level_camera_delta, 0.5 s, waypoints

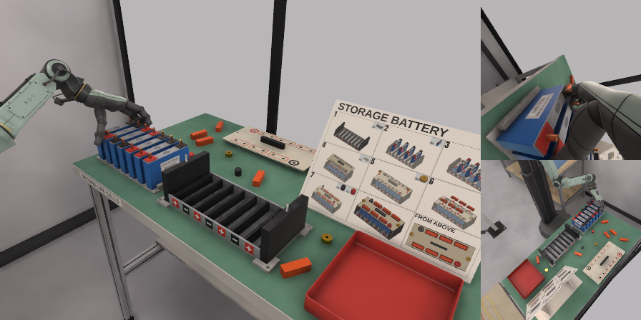R -380 470 983, 40 86 -31, 63 -1 78, 115, tips 19 -33 136, 27 143 137, 5 142 139, -16 143 135. Base. Camera 1414, 1 49 87, 100 -2 0

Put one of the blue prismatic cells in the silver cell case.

R500501500t501532513i499480508m500489503r500495503
